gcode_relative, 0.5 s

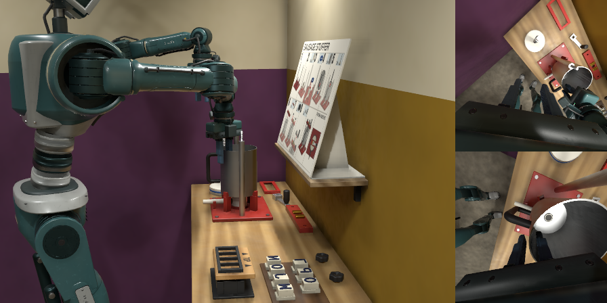R 507 20 983, 0 0 -100, 98 19 0, 22. L 525 216 1161, 0 0 -100, 28 -96 0, 40. Base. Camera -196 -1382 1326, 45 87 -20, 89 -46 -1

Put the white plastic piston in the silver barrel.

T1 G91 G1 X-1.4 Y0.5 Z52.4
